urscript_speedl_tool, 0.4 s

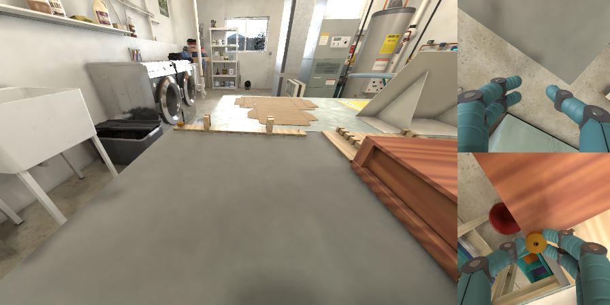R 668 129 271, 0 100 0, -84 0 54, 20, tips 0 -18 145, 12 19 146, -12 19 146. L -313 138 108, 0 100 0, 43 0 -90, 31, tips 0 25 146, 12 -23 146, -12 -24 147. Base. Head -30 32. Camera 249, 0 53 85, 100 0 0

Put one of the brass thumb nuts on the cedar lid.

speedl(in_tool([0.001, 0.000, 0.005, 0.01, 0.01, 0.75]), a=5) # right
rq_move(245) # right
set_thumb([0.000, 0.000, 0.000]) # right
set_index([0.000, 0.000, 0.000]) # right
set_middle([0.000, 0.000, 0.000]) # right
speedl(in_tool([0.000, 0.000, 0.000, 0.00, 0.00, 0.00]), a=5) # left
rq_move(193) # left
set_thumb([0.000, 0.000, 0.000]) # left
set_index([0.000, 0.000, 0.000]) # left
set_middle([0.000, 0.000, 0.000]) # left
set_base([0.000, 0.000, 0.000])
set_head([0.00, 0.00])
